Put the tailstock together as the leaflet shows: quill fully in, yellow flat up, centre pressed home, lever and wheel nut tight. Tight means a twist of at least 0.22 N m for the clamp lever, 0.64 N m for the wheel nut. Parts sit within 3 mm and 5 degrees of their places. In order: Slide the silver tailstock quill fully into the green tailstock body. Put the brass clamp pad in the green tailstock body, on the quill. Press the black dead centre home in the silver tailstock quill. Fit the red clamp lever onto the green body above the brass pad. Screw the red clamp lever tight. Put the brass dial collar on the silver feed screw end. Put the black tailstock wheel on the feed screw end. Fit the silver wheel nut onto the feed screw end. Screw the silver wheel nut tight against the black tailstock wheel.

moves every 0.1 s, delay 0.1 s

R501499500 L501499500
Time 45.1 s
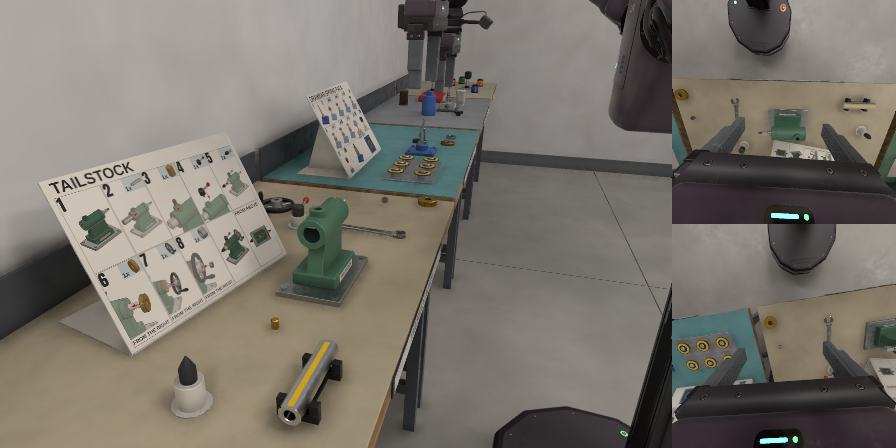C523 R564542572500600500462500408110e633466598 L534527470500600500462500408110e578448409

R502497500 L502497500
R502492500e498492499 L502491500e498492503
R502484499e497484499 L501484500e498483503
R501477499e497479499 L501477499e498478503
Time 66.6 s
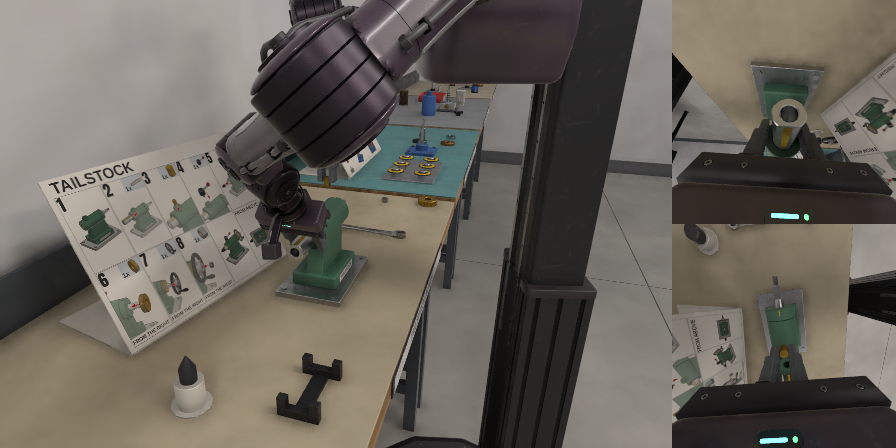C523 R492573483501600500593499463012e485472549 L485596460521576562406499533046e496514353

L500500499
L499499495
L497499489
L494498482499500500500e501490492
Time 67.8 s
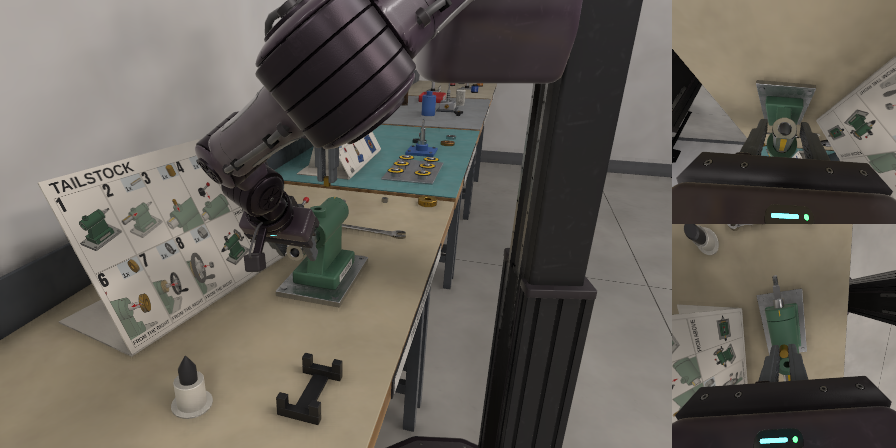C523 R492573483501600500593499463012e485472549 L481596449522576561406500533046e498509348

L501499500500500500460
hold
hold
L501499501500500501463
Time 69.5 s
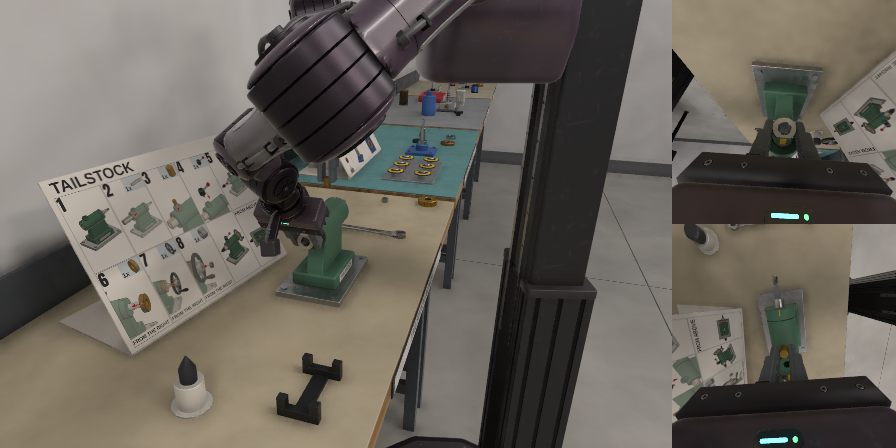C523 R492573483501600500593499463012e485472549 L484595460521577561406500533031e495513353

hold
hold
hold
L504499506500501500515
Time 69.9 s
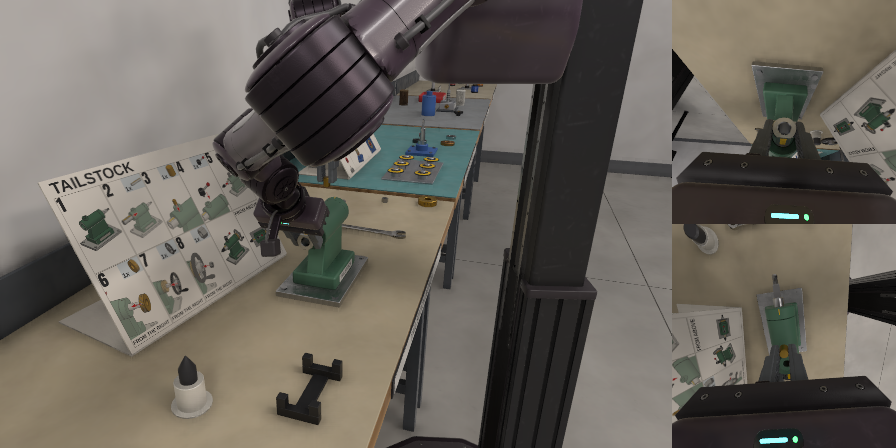C523 R492573483501600500593499463012e485472549 L484595460521577561405500533031e495514353

hold
hold
hold
hold
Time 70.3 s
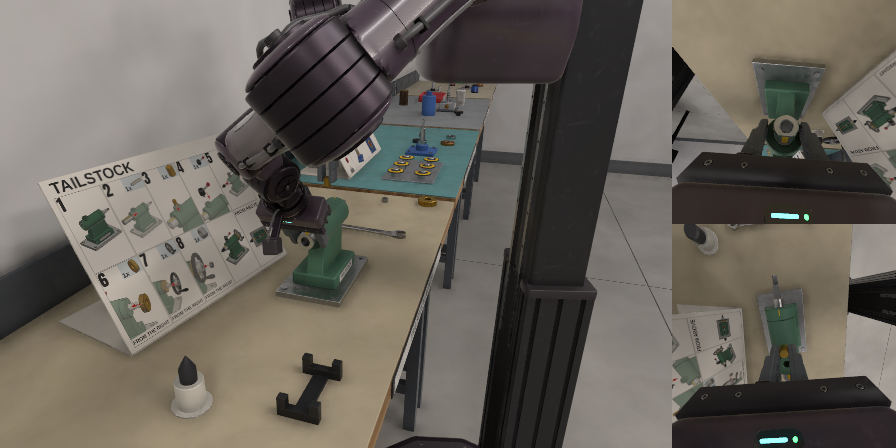C523 R493573483501600500593499463012e485472549 L485595461521577561406500533046e495514354

hold
R499499498 L500499501
R498497493 L499496499
R496497485 L497491493
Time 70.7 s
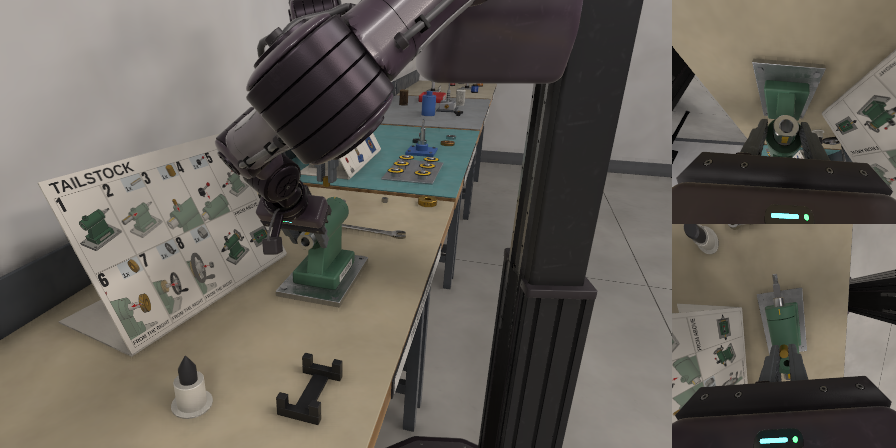C523 R492573482501600500593499463012e485472549 L485595461522577560406500533046e495514354

R494500477 L495485484498501501500
R493505476 L491481474495502502500
R495509482 L486480466493503503500
R497509491500500501500 L482483461491504505500
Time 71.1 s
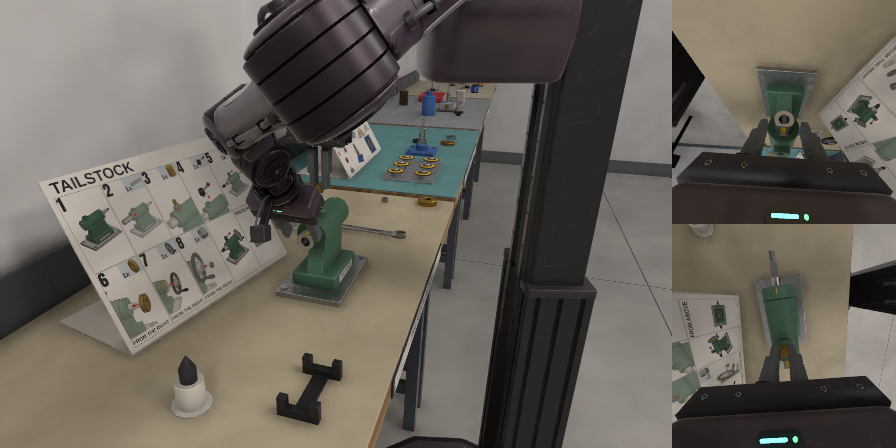C523 R489574473501600500593499463012e480474540 L481588452521580556407500535046e496509350

R500506498 L480488459489504506500e498477490
R501503501 L478491457488504506503e498478492
R502501501 L476494455488505505500
L474497453488505505500
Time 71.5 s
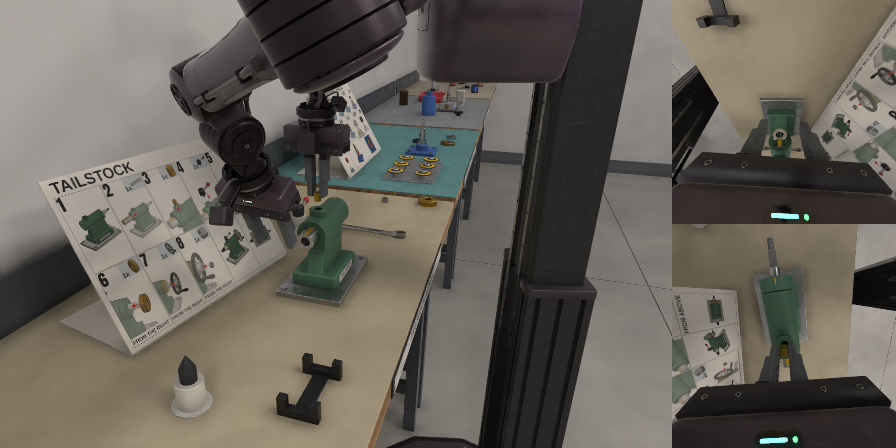C523 R488577472500600500593500463012e479476537 L473584436517588543409498540046e496499344

L473498453489505506500
L473501454488504506494
L474505454488504506500
L475509455488505506500
